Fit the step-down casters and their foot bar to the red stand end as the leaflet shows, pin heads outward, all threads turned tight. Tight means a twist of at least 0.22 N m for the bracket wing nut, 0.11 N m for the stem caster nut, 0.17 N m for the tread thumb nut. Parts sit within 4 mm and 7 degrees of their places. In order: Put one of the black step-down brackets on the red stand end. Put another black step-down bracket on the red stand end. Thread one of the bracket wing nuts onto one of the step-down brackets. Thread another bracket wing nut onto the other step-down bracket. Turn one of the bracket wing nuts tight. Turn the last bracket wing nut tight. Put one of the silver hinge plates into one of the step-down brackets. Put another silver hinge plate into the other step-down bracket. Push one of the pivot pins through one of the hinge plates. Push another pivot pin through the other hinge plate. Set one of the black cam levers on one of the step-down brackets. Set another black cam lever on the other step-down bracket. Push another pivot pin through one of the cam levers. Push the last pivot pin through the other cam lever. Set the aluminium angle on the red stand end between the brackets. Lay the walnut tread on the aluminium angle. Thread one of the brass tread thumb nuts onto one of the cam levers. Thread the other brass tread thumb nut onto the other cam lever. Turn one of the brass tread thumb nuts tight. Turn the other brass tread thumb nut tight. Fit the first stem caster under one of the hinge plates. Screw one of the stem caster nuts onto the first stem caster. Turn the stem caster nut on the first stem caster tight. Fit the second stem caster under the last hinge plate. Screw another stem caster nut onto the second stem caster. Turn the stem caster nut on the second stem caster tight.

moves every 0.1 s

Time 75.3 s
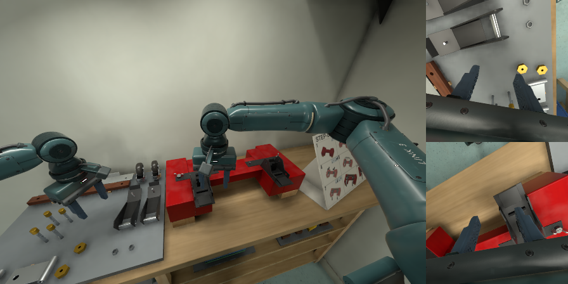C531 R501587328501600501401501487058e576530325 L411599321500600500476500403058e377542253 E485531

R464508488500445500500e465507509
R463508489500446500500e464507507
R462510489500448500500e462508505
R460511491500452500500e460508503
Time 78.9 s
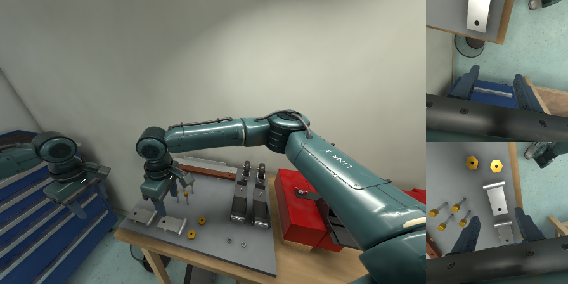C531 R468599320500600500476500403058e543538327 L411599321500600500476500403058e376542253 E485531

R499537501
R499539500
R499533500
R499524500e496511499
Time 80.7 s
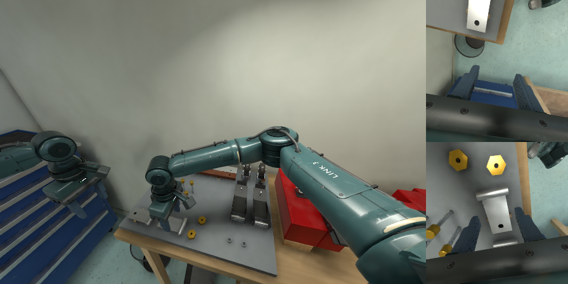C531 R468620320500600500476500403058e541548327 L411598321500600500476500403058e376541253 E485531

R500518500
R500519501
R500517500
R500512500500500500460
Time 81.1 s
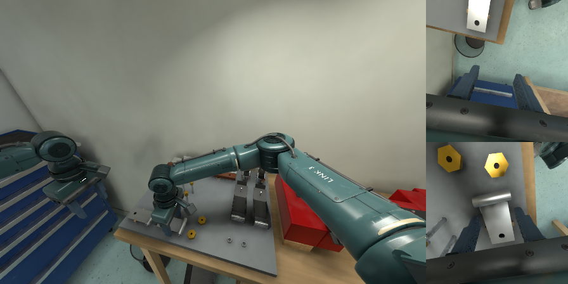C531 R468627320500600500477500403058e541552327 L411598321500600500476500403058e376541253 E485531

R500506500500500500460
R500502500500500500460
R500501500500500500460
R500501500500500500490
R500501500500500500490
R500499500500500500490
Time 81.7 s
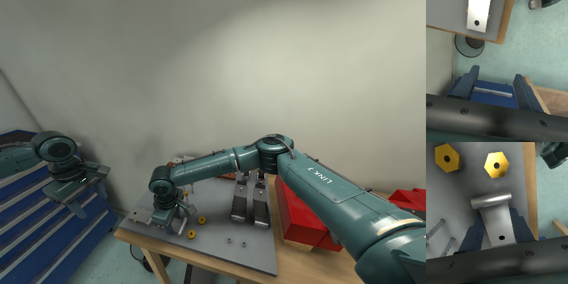C531 R468627321500600500476500403043e540553327 L411598321500600500476500403058e376541253 E485531

R500491500
R502480500500501500500
R510468502501507499500
R521463505502515499500
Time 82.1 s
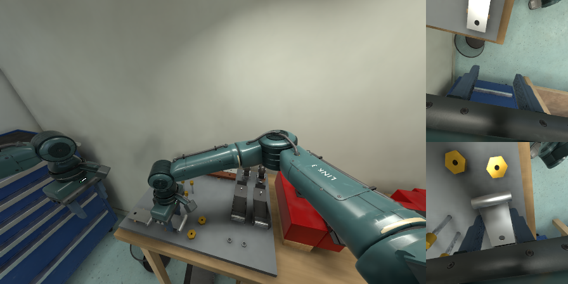C531 R470620321501600500473501404043e543549327 L411598321500600500476500403058e377541253 E485531

R531465508503529499500e528475504 Le500500500
R537471510505542498500
R540476511506551497500
R541479510507554497500
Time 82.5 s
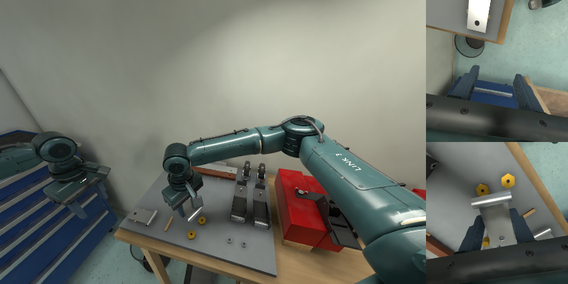C531 R484608325505600506427508432043e555541329 L411599321500600500476500403058e376542253 E485531

R541481510507555498500e531486498
R541483510507555500500e532487496
R541484510506555501500e533488494
R541485510506555502500e535490492
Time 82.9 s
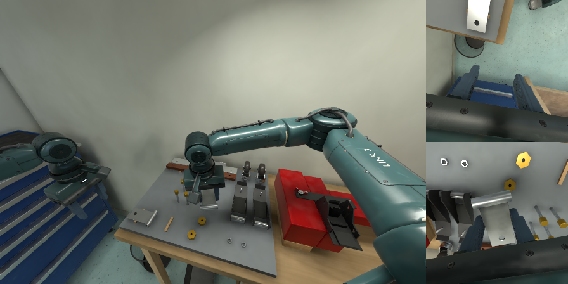C531 R501601329512599510401511504043e569535327 L411599321500600500476500403058e376542253 E485531

R541484511507556502500e537490490
R542485510508555502500e537492488
R541486509507555503500e538494486
R541486509506555505500
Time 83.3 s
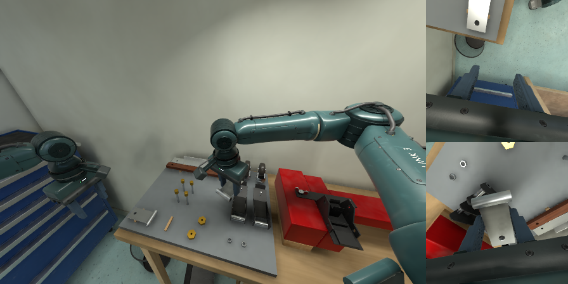C531 R518595334516598509433503575043e584532322 L411598321500600500476500403058e377542253 E485531

R540486509505555506500
R541487509505554505500 L501501500
R541488510505554505500 L507505502
R540488510505555506500e534499475 L515510504
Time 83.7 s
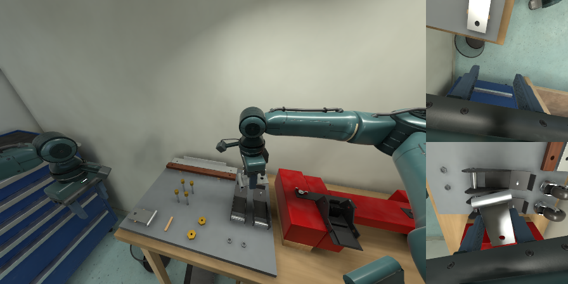C531 R535589338513599506506494600043e600533314 L412599321500600500476500403058e377542254 E485531

R540488509503555507500 L526516508
R540488509501554507500 L535521510
R540489509500552507500 L540524512
R540489510500549507500 L541525512e521509529
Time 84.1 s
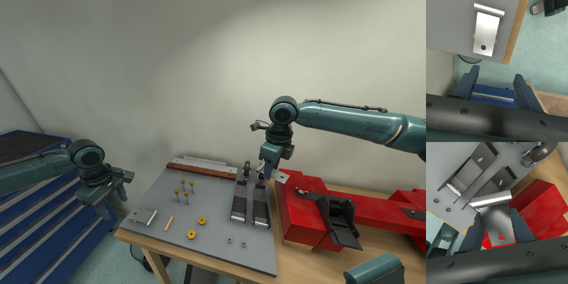C531 R552585342506600501574495567043e613534303 L425607325500600499476500403058e382546263 E485531

R539490509501538506500 L536522510501499500500e519507524
R536490509501527504500 L529518508
R528493507500514502500 L520512506
R518495505500506500500 L512508504
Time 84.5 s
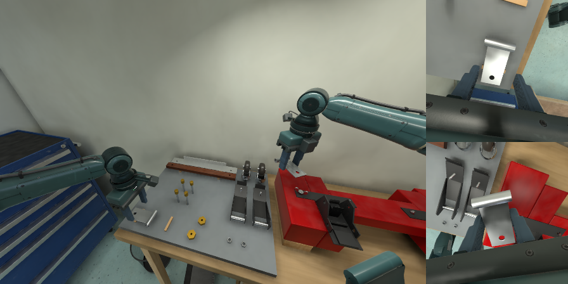C531 R566581346500600500595500530043e620537294 L437615329500600500477500403058e389549272 E485531

R509498502 L506504502
hold
L500500500
hold
L499501500
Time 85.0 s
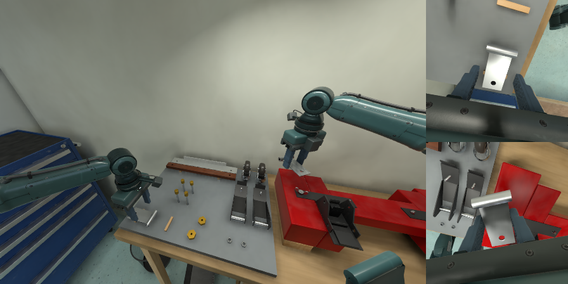C531 R568580346500600500596500529043e621537293 L439616329500600500477500403058e390549272 E485531

L500506499
L500512499500501499500
L500517499
L499520500
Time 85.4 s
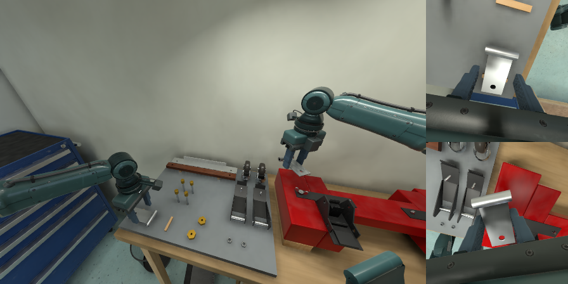C531 R568580346500600500596500529043e621537293 L439620329501600500476500403058e390552272 E485531

L500517500
L500512500500500500460
L500506500500500500460
L500502500500500499460
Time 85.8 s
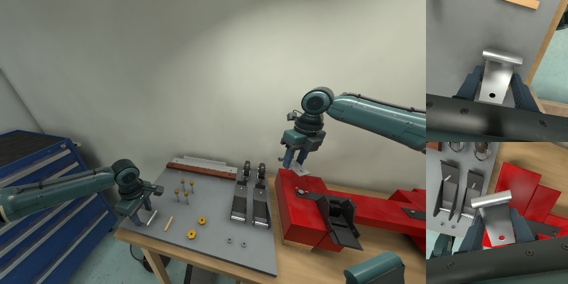C531 R568580346500600500596500529043e621537293 L439626329501600500476500403045e391554272 E485531

L500500500500500499460
L500500499500500500490
L500500499500500500490
L500498500500500500490
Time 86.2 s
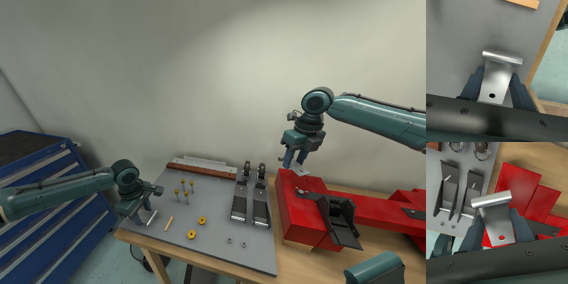C531 R568580346500600500596500529043e621537293 L439626329501600500476500403043e391554272 E485531

L500490500
L502480501500499500500
R500499500 L508470500500493500500e501485503
L517465499500485500500e504483506
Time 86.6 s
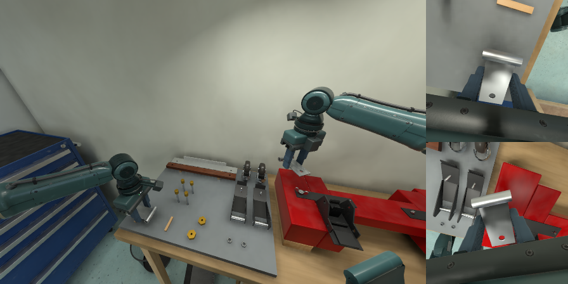C531 R568580346500600500596500529043e621537293 L440619329502600500479500402043e390551272 E485531

L527464499500471501500e510484511
L535467498500459501500e515486515
L540468498500451500500e519484518
L542470498500448500500e522485518
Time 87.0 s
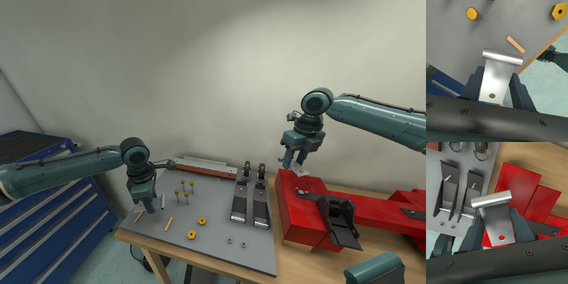C531 R568581346500600500596500529043e621537293 L454605328501600501531500405043e396545278 E485531

L544470498500447500500e526485519
L545472497500447500500e529486519
L545472497500447500500e532483518
L545473497500447500500
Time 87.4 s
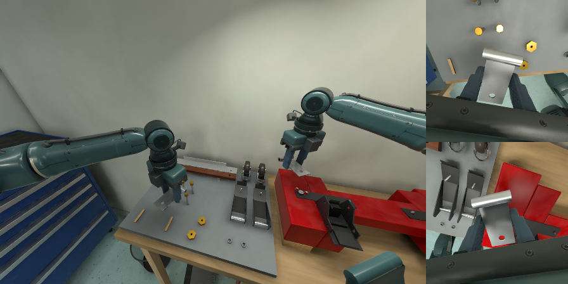C531 R568581346500600500596500529043e621537293 L472593327500600500588500453043e408538286 E485531

L542475498500450500500
L540475498500453500500
L535477498500463500500
L531480498501474500500
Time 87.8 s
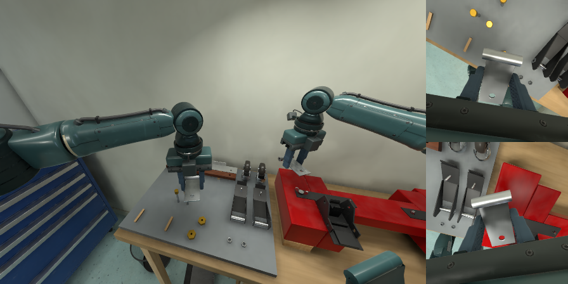C531 R568580346500600500596500529043e621537294 L489583326500600500599500515043e422532292 E485531

L523485499501485500500
L515490499500493500500
L507495500
hold
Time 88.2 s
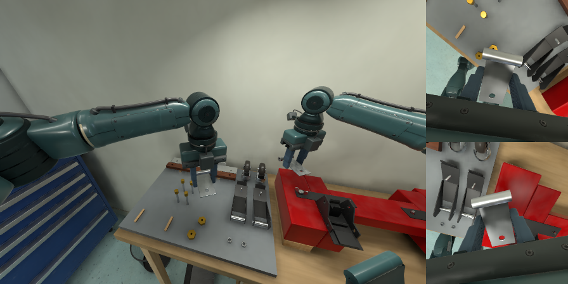C531 R568580346500600500596500529043e621537293 L496578326500600500596500529043e428529293 E485531

hold
hold
B499498497
B497494488
B493487476
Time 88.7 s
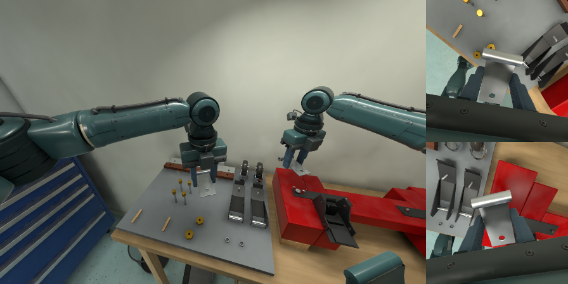C531 R569580346501600500596499529043e620537295 L496578326500600500596500529043e427529292 E485531

L502499499 B489481463
B486475452
B483471443
B481468437
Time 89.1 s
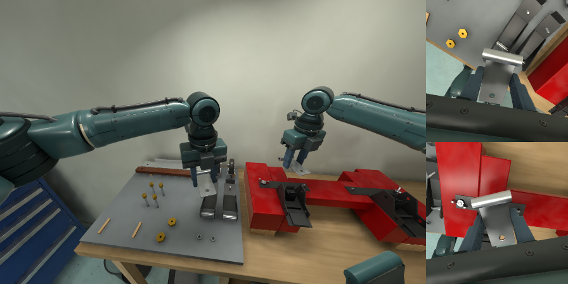C531 R568580346500600500596500529043e617537296 L496578326500600500596500529043e425529292 E485531

B480466433
B480465431
B480466432
B481467435
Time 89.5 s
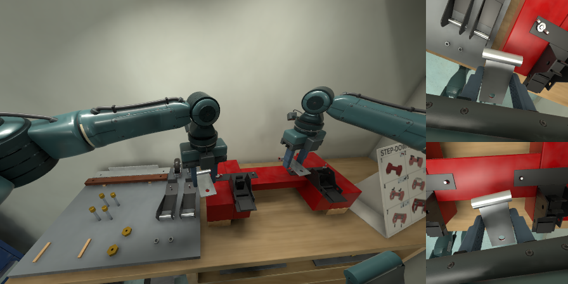C531 R568580346500600500596500529043e617537296 L496578326500600500596501529043e424529291 E485531

B483471442
B485475450
B488480461
B492486473
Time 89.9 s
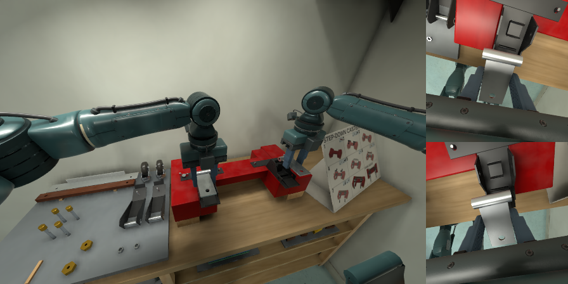C531 R568580346500600500596500529043e619537295 L496578326499600500596501529043e426529293 E485531

L499500500500500499500 B496493486
hold
hold
L499499500
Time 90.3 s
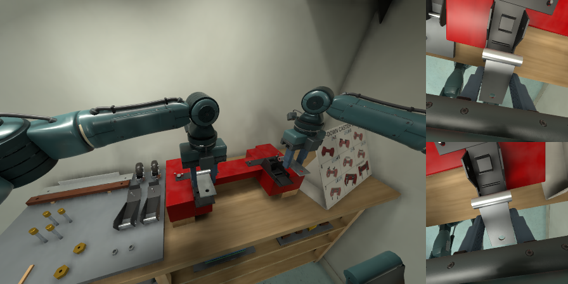C531 R568580346500600500596500529043e621537293 L496578326500600500596500529043e428529293 E485531

hold
hold
hold
R499501500 L500501500
R499507499499500502500 L501507498501500497500
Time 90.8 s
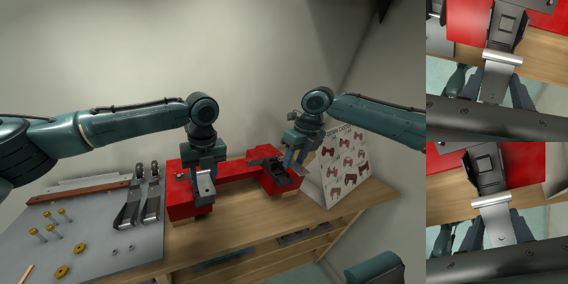C531 R568580346500600500596500529043e621537294 L496578326500600500596500529043e428529293 E485531

R498514498498500505500 L502515496501500495500
R497520497498501507500 L503520495502501493500
R496523497498501507500 L503523495502501492500
R497523497498500506500 L502522496502500493500
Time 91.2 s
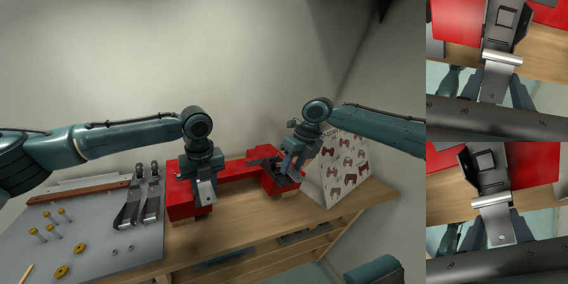C531 R567588345492600497596508528043e622539291 L497586324509600502596490528043e423535293 E485531

R499520499498500505500 L501520498501500495500
R500515500 L501516499
R500511500500500501500 L500512500500500499500
R501506500 L498506500
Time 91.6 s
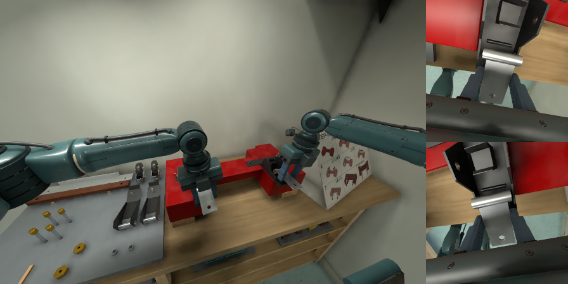C531 R567595345488599495595513528043e623541290 L497593324514599503595486528043e420540292 E485531

R503503501 L497503499
R503505501501500496500 L498504499499500504500
R502508500502500492500 L499508500498500508500
R501511500503500490500 L500510500498500510500
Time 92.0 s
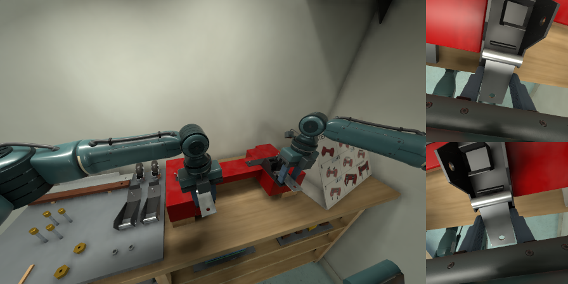C531 R568597345493600497596508528043e623541291 L497595324509600502596491528043e422541293 E485531

R501510501503500492500 L500509500498500509500
R500506500 L500505500
R500502500
R500501500500500500500
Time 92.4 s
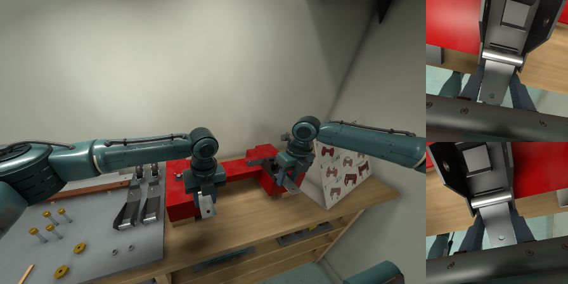C531 R568600345500600500596500529043e622541293 L497598324501600501596499528043e426540294 E485531

hold
R500500500 L500500500500500500500
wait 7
R500500500500500500515 L500500500500500500515
hold
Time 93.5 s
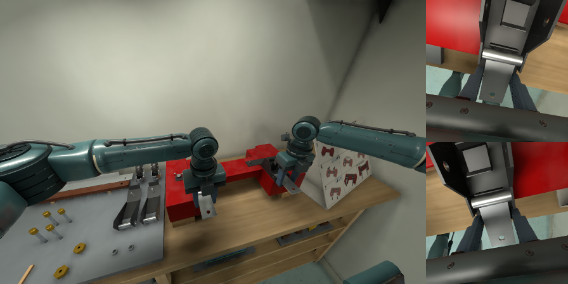C531 R568600345500600500596500529052e622541293 L497598324501600501596499528049e426540294 E485531

hold
hold
hold
R500495500 L500494500
R500486500 L500486500499500500500
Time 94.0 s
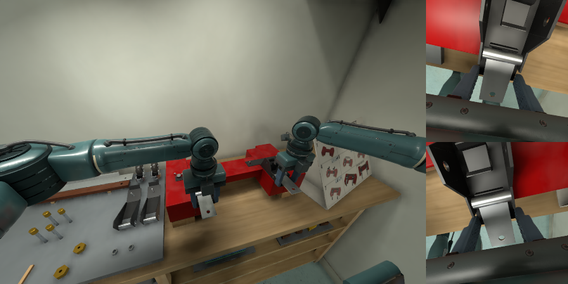C531 R568599345500600500596500529058e622541293 L497597324501600501596499528058e426540294 E485531

R497478499 L496478500
R492474499 L491476501
R479475500501499500500 L478479503503502501500
R463477500502497501471 L461486506507503501471
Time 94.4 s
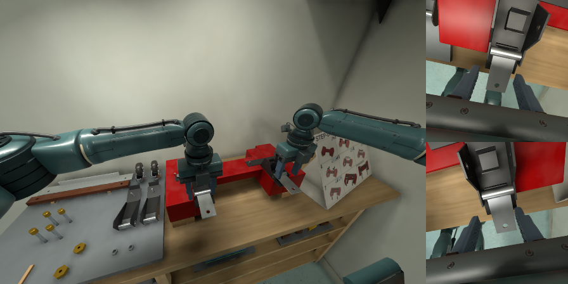C531 R564590345500600501596500529058e620539295 L492588324501600501596499527058e423536293 E485531

R447481500505494504500 L445494508511505501500
R437484500508492506500e478488525 L436499511515506501500e442496471
R433487500510490507500 L433502511518508502500e442497464
R431489500511489508500 L432504511519508502500
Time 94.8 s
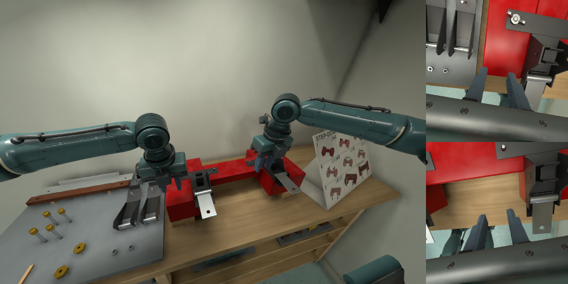C531 R539583345493599510592503539029e611535306 L467586328500598522598496518029e400534281 E485531

R430492500511489508500 L433505511519508502500
R429495501511489508500 L432506512519508502500
R430497501511489509500e462494525 L432506511519508502500
R430499501511489509500 L432506511519507502500
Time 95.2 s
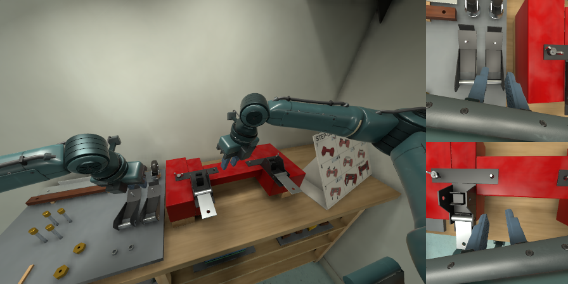C531 R510580345479595523584506554029e596532317 L439589333501588548600496505029e380539259 E485531

R430500500511489508500 L434506510518507502500e471512440
R430503500511489508500 L438505510517507502500e478509444
R430506501511489509500 L445503509514506502500
R431509501511488509500 L455503506509503501500
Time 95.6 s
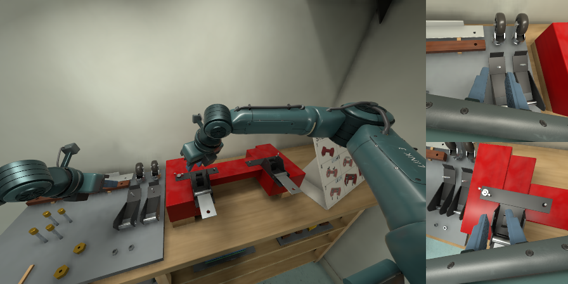C531 R481581344463587532574506568029e577533325 L413591337504574567600499495029e371544236 E485531

R432513501511489508500e453511511 L467502505505502500500
R433517501512489508500 L477501503
R437520501511490508500 L487501502
R443523501509491507500
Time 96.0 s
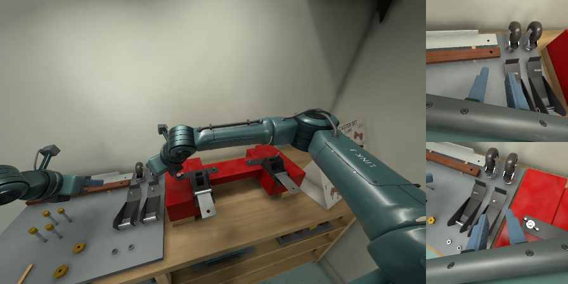C531 R453587343448577538561502579029e557538329 L402591338505571570600499493029e370545230 E485531

R452525501507493505500
R462524501505496503500e468516497 L500500500
R474520501
R484515502501500501500
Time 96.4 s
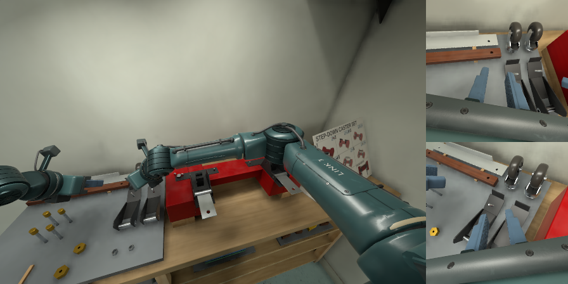C531 R436597343442571539556500583029e542546327 L402591338505571571600499493029e370545230 E485531

R493510502
hold
hold
hold
R500500501
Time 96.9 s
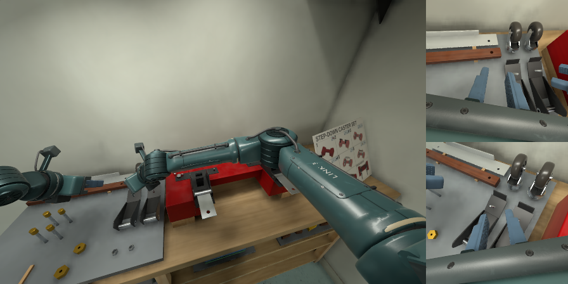C531 R434600343441571539556500583029e541548327 L402592338505571570600499493029e369545230 E485531

B500500501
B500503511
B501508527
B501513544
